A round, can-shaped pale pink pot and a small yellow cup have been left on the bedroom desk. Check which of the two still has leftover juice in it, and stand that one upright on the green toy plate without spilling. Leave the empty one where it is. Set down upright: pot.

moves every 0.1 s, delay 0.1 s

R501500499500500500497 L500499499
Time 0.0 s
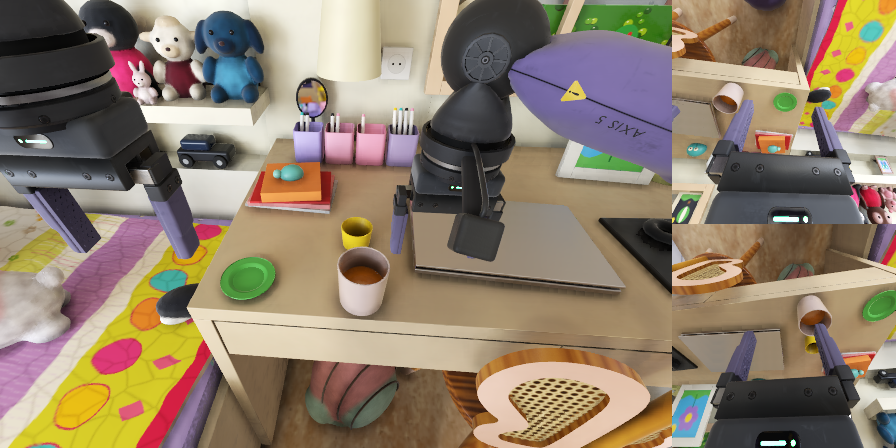C540 R528560307500600500400500509068e572526275 L465542291500600500400500509068e425495250

R501501500502498501500
R501503501506496501490 L501500498
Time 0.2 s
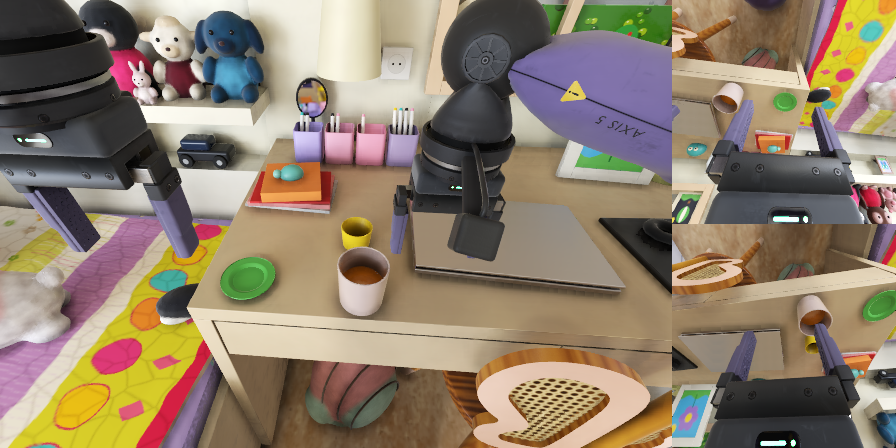C540 R528560307499600501400499507066e572527275 L465541291500600500400500509068e425495251

R502506503509495502500 L501500498
R503510506511493503491
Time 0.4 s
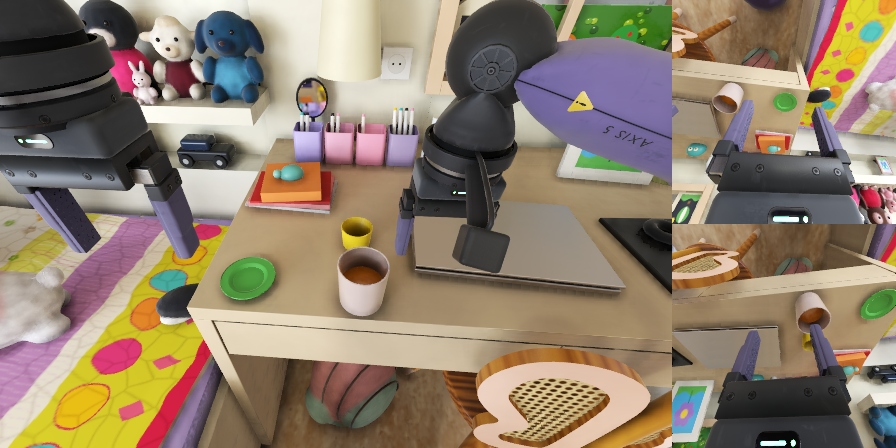C540 R528561308498600508400497503058e574528274 L465542290500600500400500509068e425495250

R503514510512491503500
R503518512513491503492
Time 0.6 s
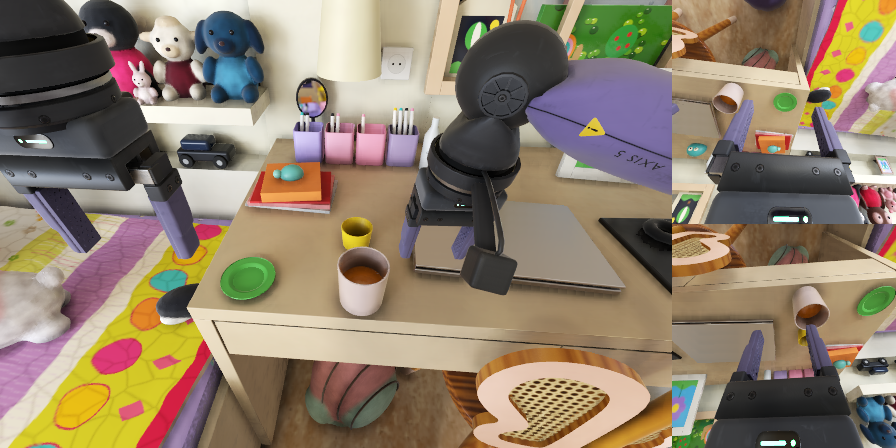C540 R529565311495598517400495496049e577530273 L465542291500600500400500509068e425495251

R503520514515491504500
R501521515515490504494
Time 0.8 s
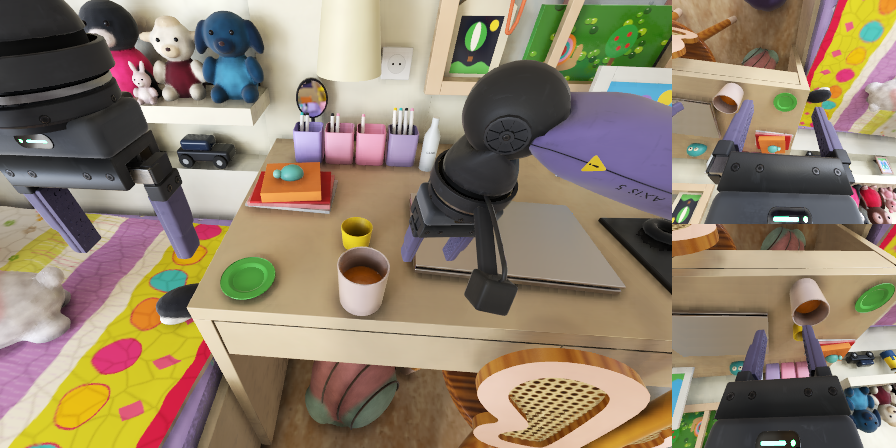C540 R529569314490596527401493489041e580534271 L465542291500600500400500509068e425495251

R499522516515490504500
R498522516516490504500
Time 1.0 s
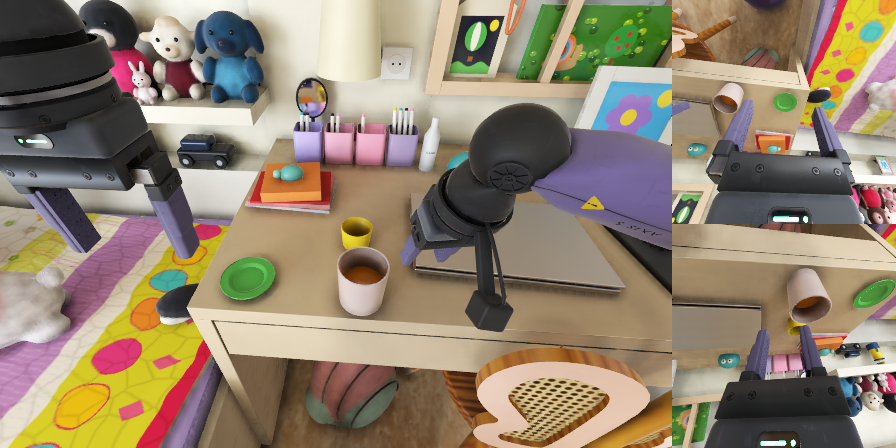C540 R529576319484591539403492478035e582538269 L465542291500600500400500509068e425495251

R496519516515490504500
R495517515514491504500
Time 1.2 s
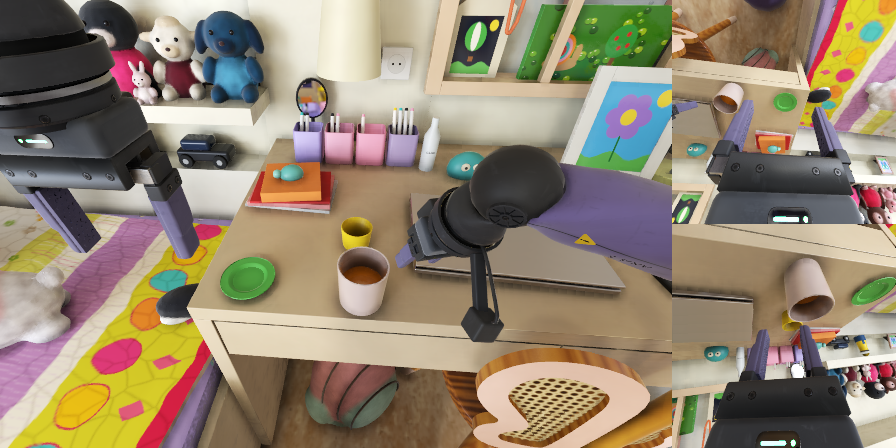C540 R528579322479587546404492471035e584541268 L465542291500600500400500509068e425495251

R495514512513492503500
R495511509512492503503
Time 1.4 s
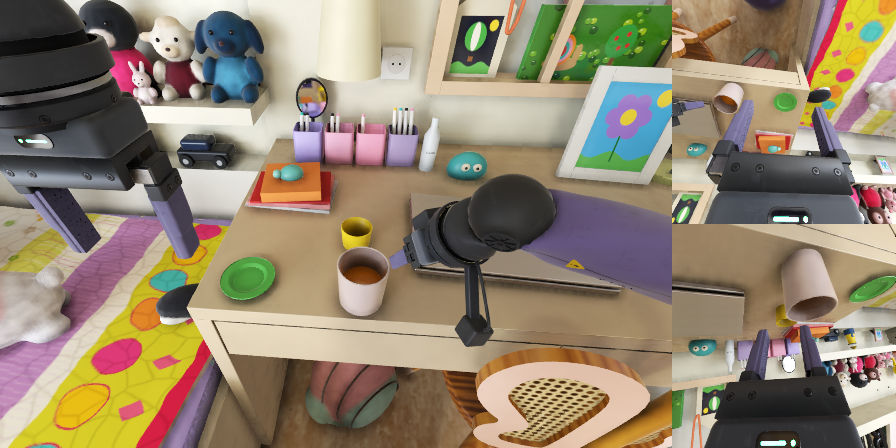C540 R527583326473580554407494463035e584545267 L465542291500600500400500509068e425495251

R495507506510494502500
R497504504507496502500
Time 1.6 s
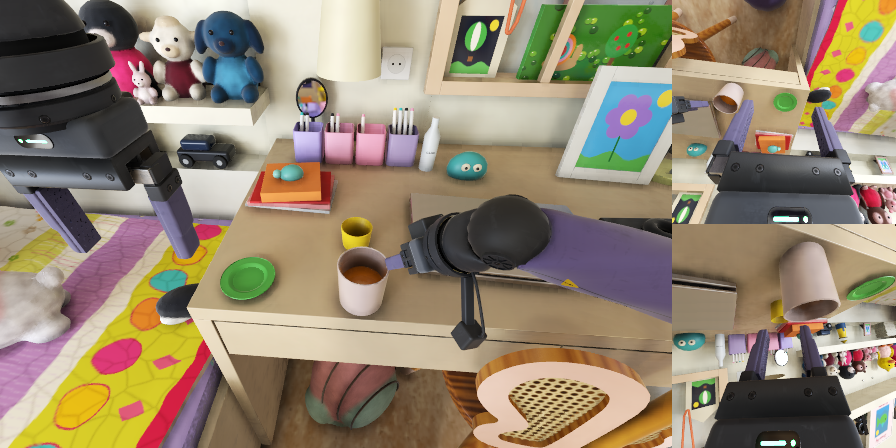C540 R526584327470577557409495460037e585547266 L465542291500600500400500509068e425495251

R499502502504497501497
hold
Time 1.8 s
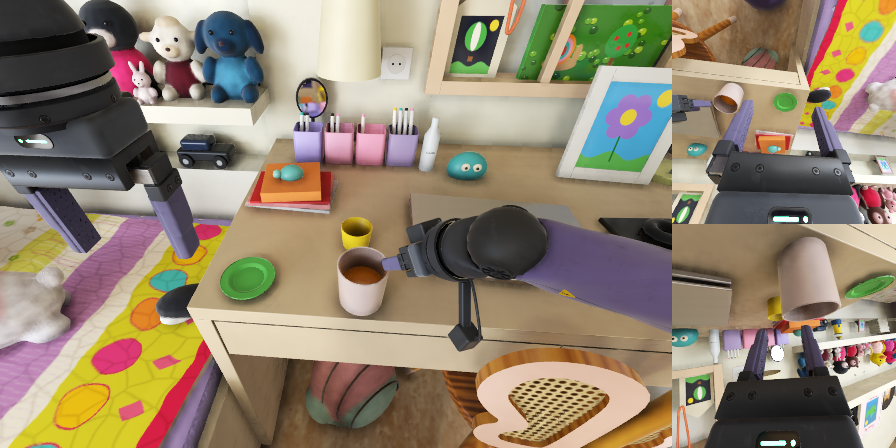C540 R526585328468574559410496457038e585548265 L465542291500600500400500509068e425495251

hold
hold
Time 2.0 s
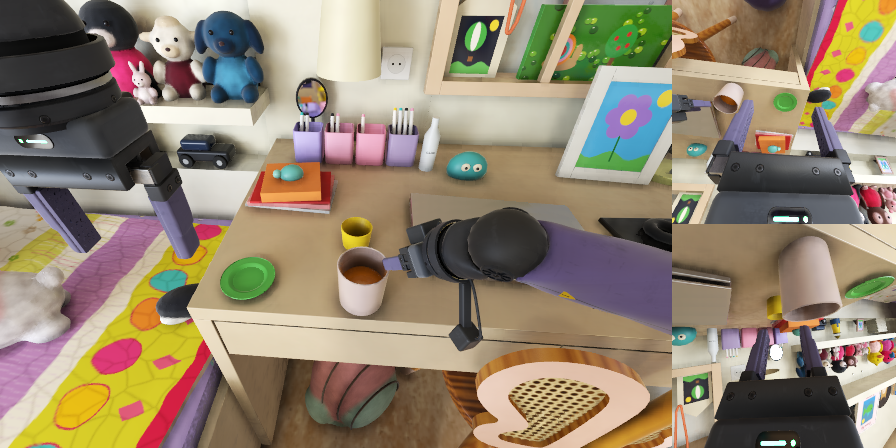C540 R526585328468574559410496457034e585548265 L465542291500600500400500509068e425495251

hold
hold
